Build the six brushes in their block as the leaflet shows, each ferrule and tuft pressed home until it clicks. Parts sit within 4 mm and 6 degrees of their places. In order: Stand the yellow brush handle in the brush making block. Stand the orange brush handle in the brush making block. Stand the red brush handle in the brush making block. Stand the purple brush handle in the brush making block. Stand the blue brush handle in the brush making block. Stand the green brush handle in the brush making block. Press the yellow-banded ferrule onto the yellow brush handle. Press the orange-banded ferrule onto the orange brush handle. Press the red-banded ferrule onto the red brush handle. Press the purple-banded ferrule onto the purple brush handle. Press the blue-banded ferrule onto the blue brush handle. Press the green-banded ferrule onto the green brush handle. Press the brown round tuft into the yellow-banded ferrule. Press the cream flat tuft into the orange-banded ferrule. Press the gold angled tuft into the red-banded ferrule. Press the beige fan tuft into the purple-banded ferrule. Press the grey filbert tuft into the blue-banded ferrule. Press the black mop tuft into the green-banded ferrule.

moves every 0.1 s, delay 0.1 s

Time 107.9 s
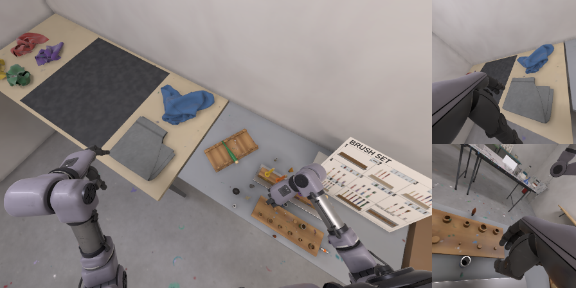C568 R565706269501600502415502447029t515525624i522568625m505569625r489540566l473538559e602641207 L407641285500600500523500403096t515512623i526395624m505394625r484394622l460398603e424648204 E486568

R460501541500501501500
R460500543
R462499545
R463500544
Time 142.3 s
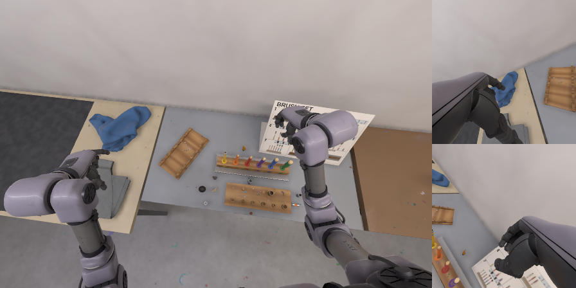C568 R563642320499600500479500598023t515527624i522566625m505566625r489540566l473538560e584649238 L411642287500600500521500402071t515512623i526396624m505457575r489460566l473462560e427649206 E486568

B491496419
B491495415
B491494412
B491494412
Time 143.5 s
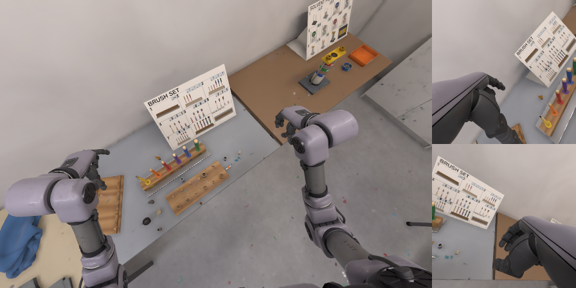C568 R564641320499600500480500598023t515527624i522566625m505566625r489540566l473538560e585647239 L412640289500600500520500402071t515512623i526396624m505457575r489460566l473462560e427647207 E486568

B491495419
B492495424
B493496429
B493496431
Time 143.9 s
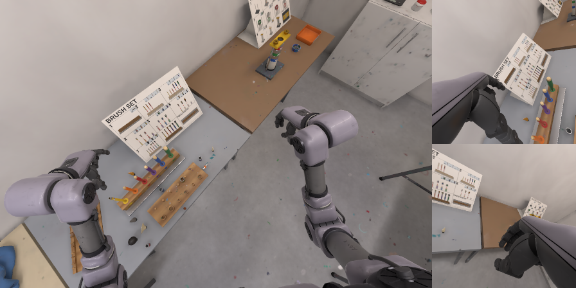C568 R559642319499600500480500598023t515527624i522566625m505566625r489540566l473538560e579648237 L407642287500600500520500402071t515512623i526396624m505457575r489460566l473462560e421649206 E486568

B493496436
B494496440
B494496444
B495497450
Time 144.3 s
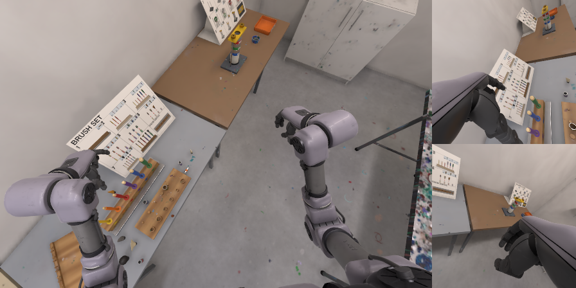C568 R562641321499600500479500598023t515527624i522566625m505566625r489540566l473538560e583647240 L410641288500600500521500402071t515512623i526396624m505457575r489460566l473462560e426648207 E486568

B495497454
B496498461
B496498466
B497498473
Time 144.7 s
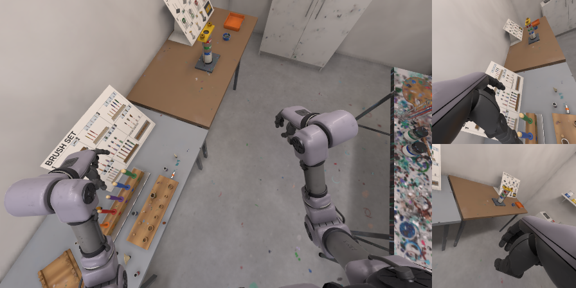C568 R561641323499600500477500597023t515527624i522566625m505566625r489540566l473538560e583647242 L410641287500600500523500403071t515512623i526396624m505457575r489460566l473462560e426647206 E486568

B498498479
B499499484
B499500490
hold
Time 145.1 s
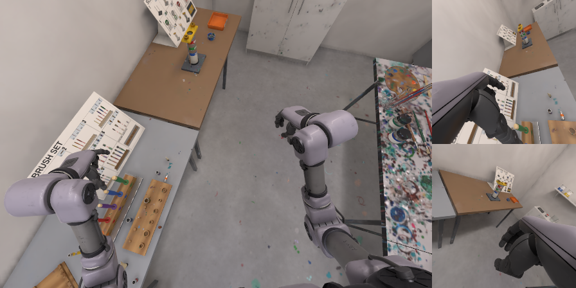C568 R561642322499600500476500597023t515527624i522566625m505566625r489540566l473538560e584648242 L410641285500600500524500403071t515512623i526396624m505457575r489460566l473462560e427648204 E486568

hold
hold
hold
hold
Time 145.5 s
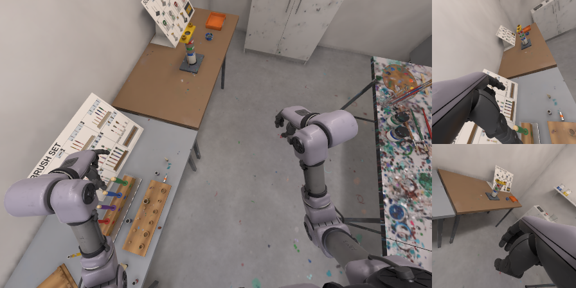C568 R560643326499600500476500597023t515527624i522566625m505566625r489540566l473538560e584649246 L409643288500600500524500403071t515512623i526396624m505457575r489460566l473462560e427650207 E486568

L502506500500506500500t500498501i499507501
L504512500500513500500t500495501i499510501
L505520500500517500500t500491501i499512501
L507524501500519500500t500489501i499510498
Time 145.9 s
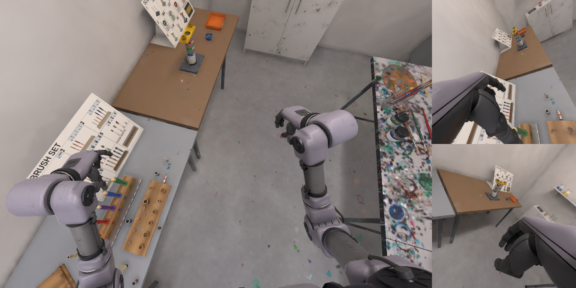C568 R560643326499600500476500597023t515527624i522566625m505566625r489540566l473538560e584649246 L410645288500600500516500401066t515511623i525402625m505457575r489460566l473462560e425649204 E486568

L509527502500519500500t500488501i499510493
L509528502500519499500i499510488
L510530502500519499500t500496496i500510486
L510530502501519500500t500494492i499509491
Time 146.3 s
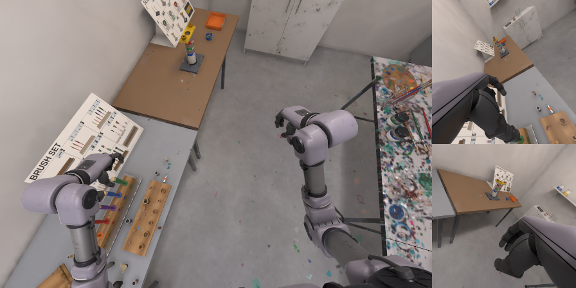C568 R560643326499600500476500597023t515527624i522566625m505566625r489540566l473538560e584649246 L414656289500600499488499401045t515497625i524417619m505457575r489460566l473462560e422648197 E486568

L511532502501519500500t500492488i499510496
L510531502500519500500t500491486i499510499
L510531503500519500500t500490491i499505500
L511530503500519499500t500490495i500505500
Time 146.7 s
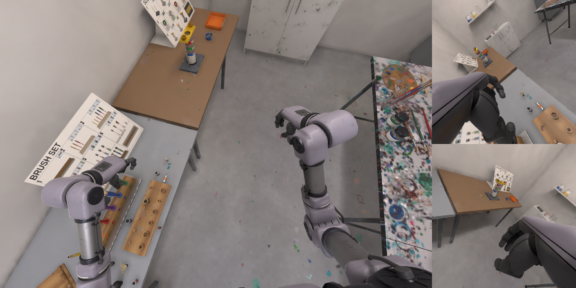C568 R560643326500600500476500597023t515527624i522566625m505566625r489540566l473538560e583649246 L418669290499600500461499408029t515487613i523430610m505457575r489460566l473462560e425649196 E486568

L511530503500519499500t500489499i500504500
L511531503500519500500t500495499
L511530503500519500500t500498500
L512530504500519500500t500499500
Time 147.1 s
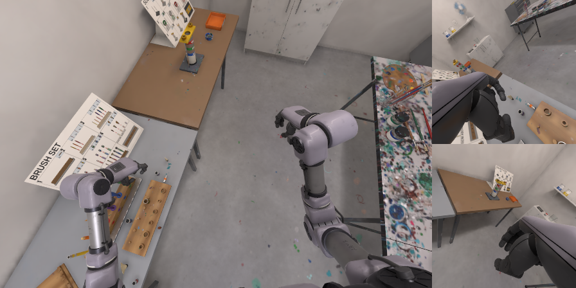C568 R560643326500600500476500597023t515527624i522566625m505566625r489540566l473538560e583649246 L422682291500600500437500422015t515476609i523435610m505457575r489460566l473462560e429651199 E486568

L511529504501519500500t500498500
L511529504500519500500
L511528504500519500500t500498499i500503499m500500499l500500499
L511528505500520500500t500499500i500499500
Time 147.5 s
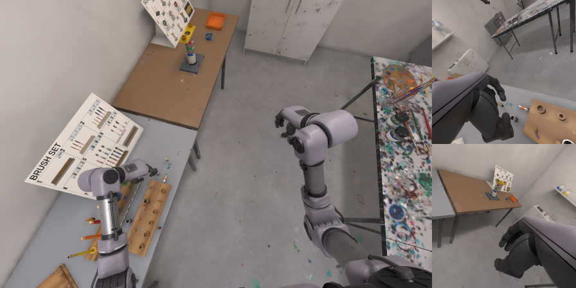C568 R560643326500600500476500597023t515527624i522566625m505566625r489540566l473538560e583649246 L427695293500600500418500442013t516474608i522436609m505457575r489460566l473462560e434651207 E486568

L511527504500519500500t500499500i500501500
L511527504500519501500t500499500i500498500
L511524504500519501500i500499500l500500501
L510523505500519500500t500499500
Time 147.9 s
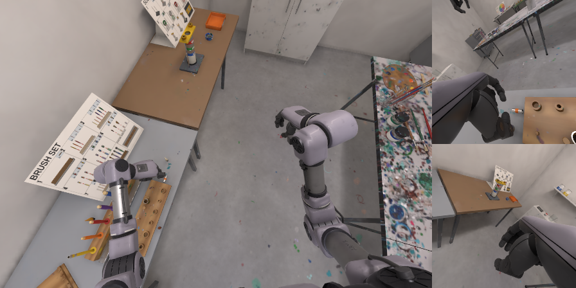C568 R560643326500600500476500597023t515527624i522566625m505566625r489540566l473538560e583649246 L432706295500600500405500468011t516473608i522436609m505457574r489460566l473462559e439651217 E486568

L509522505500519500500
L508520504500518500500
L506517502500516500500
L503513501501512500500
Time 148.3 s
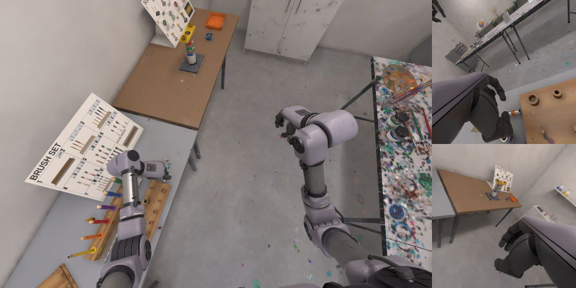C568 R560643326500600500476500597023t515527624i522566625m505566625r489540566l473538560e583649246 L436716296500600500400500495011t516472608i523435609m505457574r489460566l473462560e442648229 E486568

L501507501500507501500
L500503500
hold
hold
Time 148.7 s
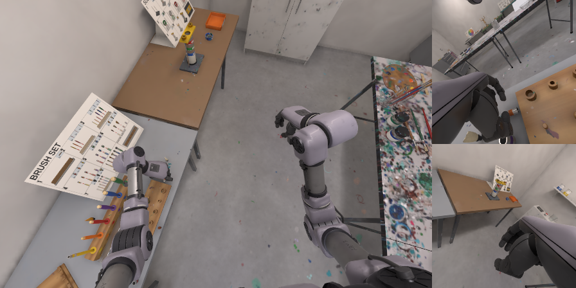C568 R560643326499600500476500597023t515527624i522566625m505566625r489540566l473538560e583649246 L437720297500600500400500507011t516472608i523435609m505457574r489460566l473462560e443645234 E486568

hold
hold
L500505500
L500510500
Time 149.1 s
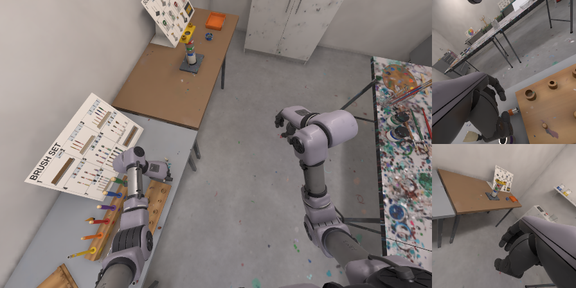C568 R560643326499600500476500597023t515527624i522566625m505566625r489540566l473538560e584649246 L437720297500600500400500507011t516472608i523435609m505457574r489460566l473462560e443645234 E486568

L500514500
L500516500
L500511500
hold
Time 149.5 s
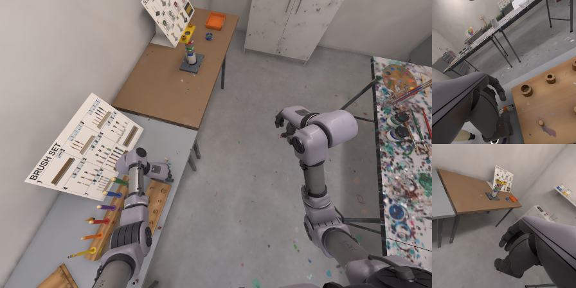C568 R560643326499600500476500597023t515527624i522566625m505566625r489540566l473538560e584649246 L436726297500600500400500507011t516472608i523435609m505457574r489460566l473462560e442644236 E486568

L500500500501500500500
hold
L500500500
hold
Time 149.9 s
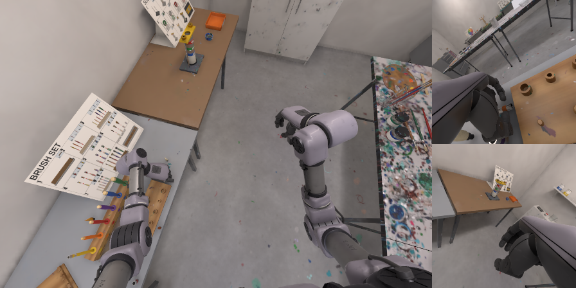C568 R560643326499600500476500597023t515527624i522566625m505566625r489540566l473538560e584649246 L436726297500600500400500507011t516472608i523435609m505457574r489460566l473462560e442644237 E486568

L500502500
L500503500
L500503500
L500503500
hold
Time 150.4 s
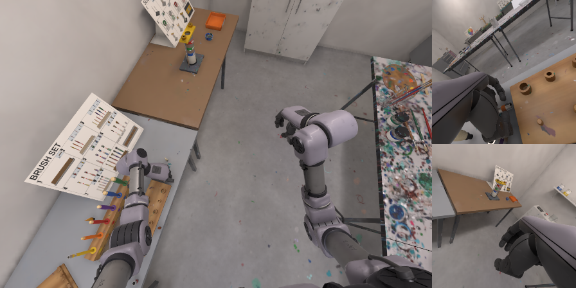C568 R560643326499600500476500597023t515527624i522566625m505566625r489540566l473538560e584649246 L436727297500600500400500507011t516472608i523435609m505457574r489460566l473462560e442644237 E486568

hold
hold
Lt500497500i500503500
Lt500495500i500504500
Li500504500
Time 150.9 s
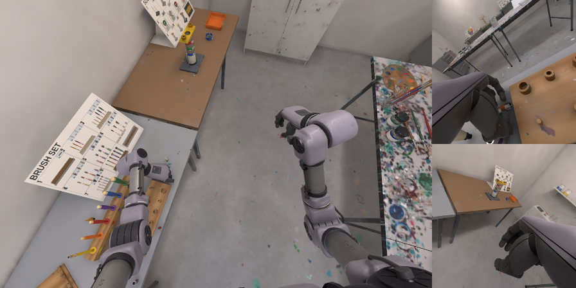C568 R560643326499600500476500597023t515527624i522566625m505566625r489540566l473538560e584649246 L436728297500600500400500507009t516471608i522437609m505457574r489460566l473462560e442643237 E486568

Li500505500
Lt500498500i500504500
Lt500498500i500505500
Lt500497500i500505500
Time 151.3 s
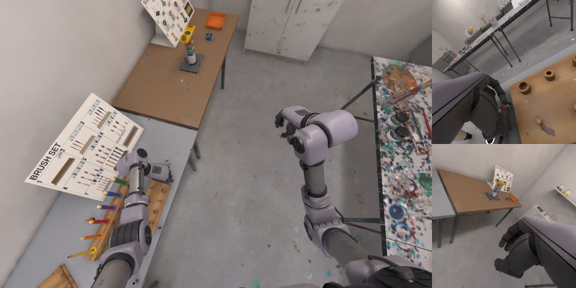C568 R560643326499600500476500597023t515527624i522566625m505566625r489540566l473538560e584649246 L437728297500600500400500507002t516466608i522442609m505457574r489460566l473462560e442643237 E486568

Lt500497500i500505500
Lt500500499i500501499
L500501500t501497498i500503497m500500498r500500498l500500498
Lm500500497r500500497
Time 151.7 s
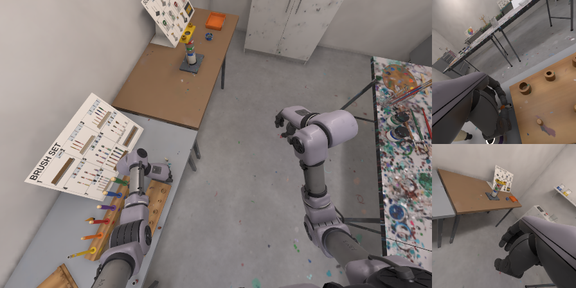C568 R560643326499600500476500597023t515527624i522566625m505566625r489540566l473538560e584649246 L437728297500600500400500507001t516466608i522444610m505457574r489460566l473462560e442643237 E486568

Lt501495498i500504498m500500497l500500497
L500501500m500500497r500500497
Lt500496499m500500497r500500497l500500498
L500502500m500500497l500500498
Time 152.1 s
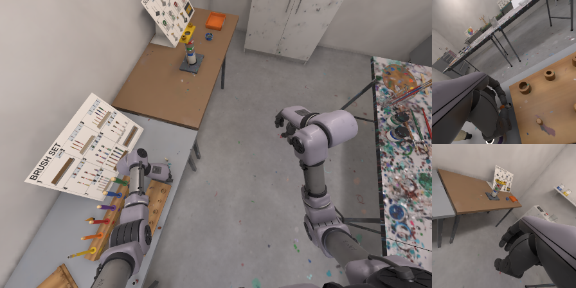C568 R560643326499600500476500597023t515527624i522566625m505566625r489540566l473538560e584649246 L437728297500600500400500507000t516466608i522444609m505457570r489460562l473462557e442643238 E486568

Lm500500497r500500497l500500498
L500501500
Lm500500497r500499498l500499498
hold
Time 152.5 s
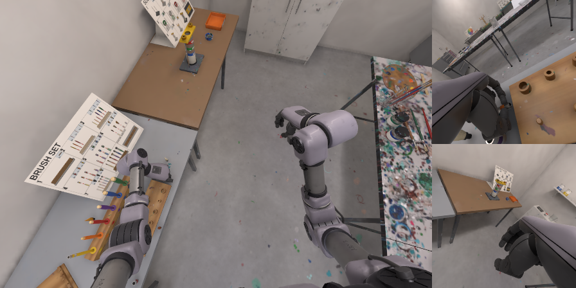C568 R560643326499600500476500597023t515527624i522566625m505566625r489540566l473538560e584649246 L437728297500600500400500507000t515465608i522444609m505457566r489460559l473462555e442643238 E486568

hold
L500496500t501494498i500507497m500499499r500499499l500499498
L500491500t501493497i499508496
L499487499m500499499r500499498
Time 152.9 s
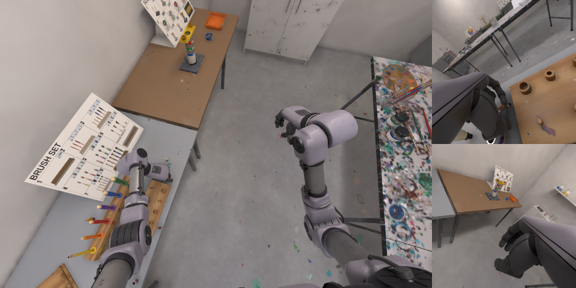C568 R560643326499600500476500597023t515527624i522566625m505566625r489540566l473538560e584649246 L437727297500600500400500507000t515465608i522444610m505456564r488458558l472461552e442643237 E486568

L500486499t501492497m500499499r500499498l500499499
L500487500
L500490501
L500494500
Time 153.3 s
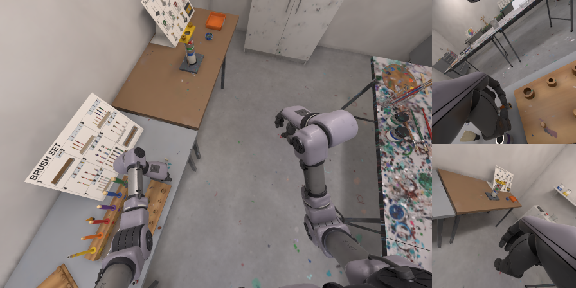C568 R560643326499600500476500597023t515527624i522566625m505566625r489540566l473538560e584649246 L436721297500600501400500507001t515465608i522444610m505455563r488457556l472460551e443645234 E486568

hold
hold
hold
hold
hold
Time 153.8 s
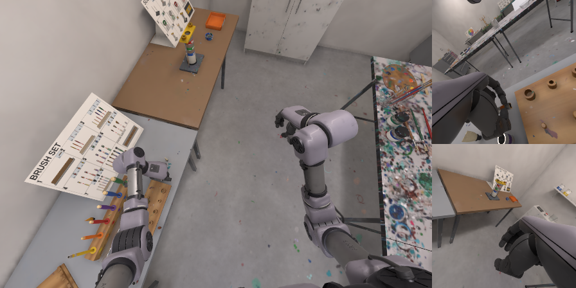C568 R560643326499600500476500597023t515527624i522566625m505566625r489540566l473538560e584649246 L436720297500600500400500507001t515465608i522444610m505455563r488457556l472460551e443646233 E486568

L497491501503497502500
L493480502506494504500
L486469501509491506500
L478462502512489508500
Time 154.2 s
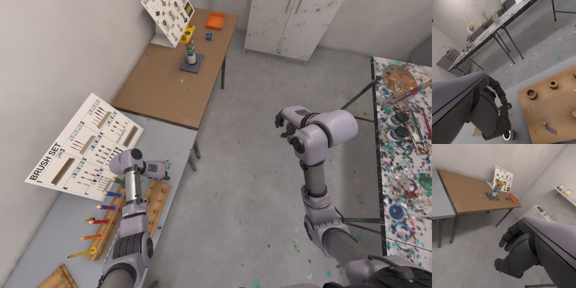C568 R560643326499600500476500597023t515527624i522566625m505566625r489540566l473538560e584649246 L435715297496600506400496501001t515465608i522444610m505455563r488457556l472460551e443648229 E486568

L472458502513488509500
L470458501513488509500
L469462500513488508500
L467463498513488508500
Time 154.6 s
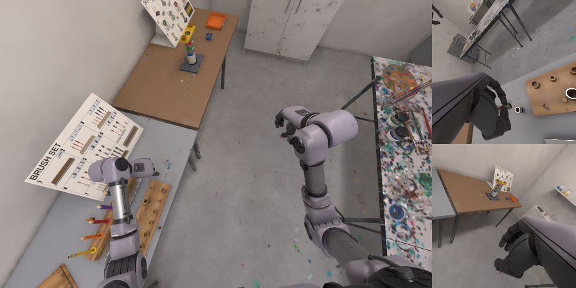C568 R560643326499600500476500597023t515527624i522566625m505566625r489540566l473538560e584649246 L423698299481596522403485483001t515465608i522444610m505455563r488457556l472460551e439651216 E486568

L467465495513488509500
L468468493513488509500
L470471491514488509500
L470474488514488509500
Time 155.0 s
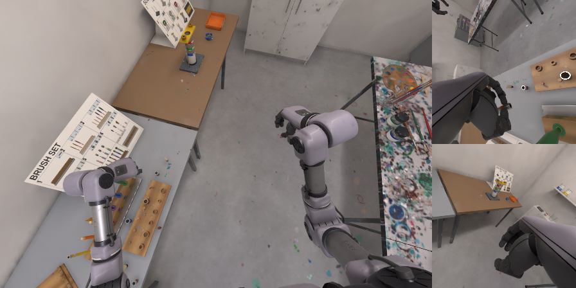C568 R560643326499600500476500597023t515527624i522566625m505566625r489540566l473538560e584649246 L409683297465587534410478462001t515465608i522444610m505455563r488457556l472460551e430651202 E486568

L472477486513488509500
L473480484513488509500
L475483482514488509500
L476486480514488509500
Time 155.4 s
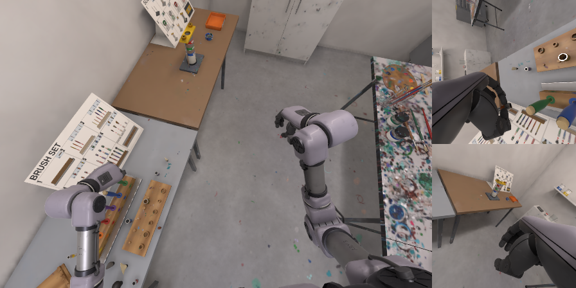C568 R560643326499600500476500597023t515527624i522566625m505566625r489540566l473538560e584649246 L397673291447574542421476443001t515465608i522444610m505455563r488457556l472460551e421647186 E486568

L478489478513488509500
L479491476513488510500
L480494474514487510500
L482496472514488510500
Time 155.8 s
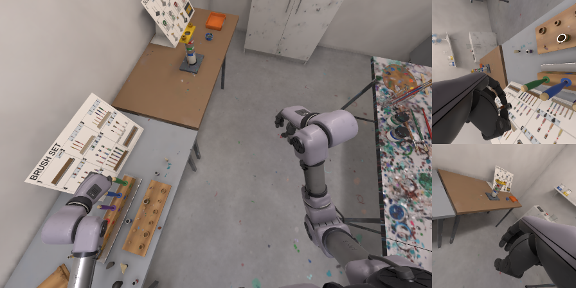C568 R560643326499600500476500597023t515527624i522566625m505566625r489540566l473538560e584649246 L387668282431558544436479426001t515465608i522444610m505455563r488457556l472460551e416640168 E486568

L485499473512489509500
L487501475511490508500
L489503476510490508500
L491505476509491507500
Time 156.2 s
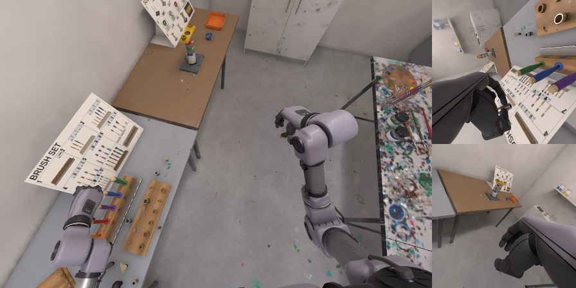C568 R560643326499600500476500597023t515527624i522566625m505566625r489540566l473538560e584649246 L381666271419542541450487414000t515465608i522445610m505455563r488457556l472460551e417633154 E486568

L493506476509492506500
L493508475510492507500
L492510469511490508500
L494512465513488509500t502493497i499508495
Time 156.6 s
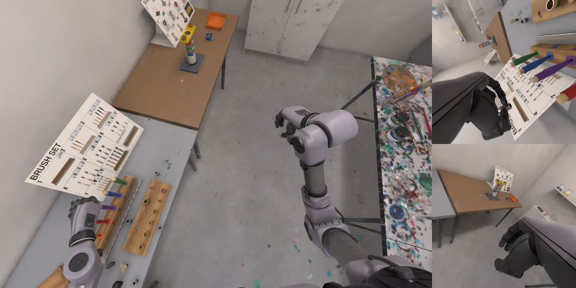C568 R560643326499600500476500597023t515527624i522566625m505566625r489540566l473538560e584649246 L377668260411529534462494408001t515465609i522444610m505455563r488457556l472460551e411624147 E486568

L496514463513488509500
L498517462514488509500
L498517463514488509500
L500517468513488508500
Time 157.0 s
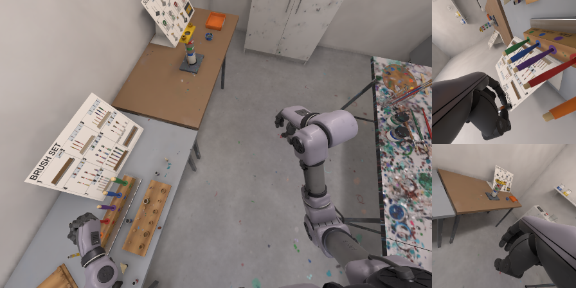C568 R560643326499600500476500597023t515527624i522566625m505566625r489540566l473538560e584649246 L375674244403511522479508403001t515465609i522445610m505455563r488457556l472460551e418624142 E486568

L501515475512489508500
L501514483510491507500
L501512492505494504500
L500509498502497501500
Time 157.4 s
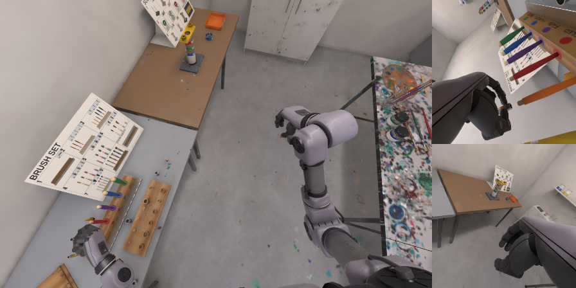C568 R560643326500600500476500597023t515527624i522566625m505566625r489540566l473538560e583649246 L376680234400498509491522403001t515466609i522445610m505455563r488457556l472460551e428631144 E486568

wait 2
L500500500
hold
L500501500499500500500
L500503500498500499500
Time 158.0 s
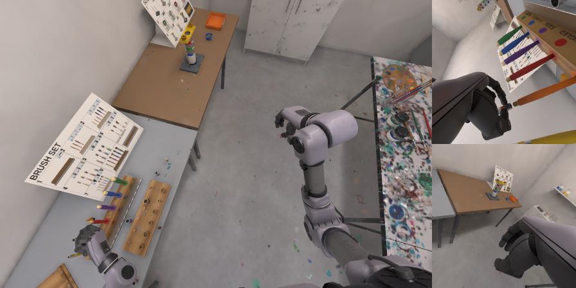C568 R560643326499600500476500597023t515527624i522566625m505566625r489540566l473538560e584649246 L376681234400498508492523403001t515466609i522445610m505455563r488457556l472460551e430634146 E486568

L501504500498500498500
L501503500
L500503499499500499500
Lt503492496
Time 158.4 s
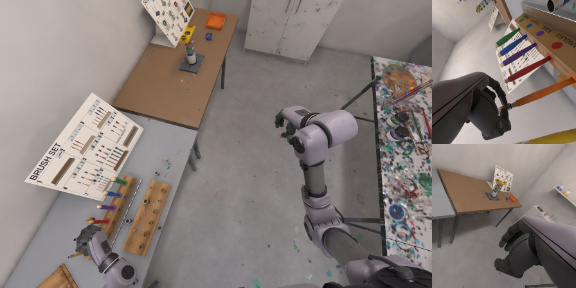C568 R560643326499600500476500597023t515527624i522566625m505566625r489540566l473538560e584649246 L376683234400500508493521403001t515466609i522445610m505455563r488457556l472460551e431634145 E486568

L500502500
hold
L500502500
L500502500
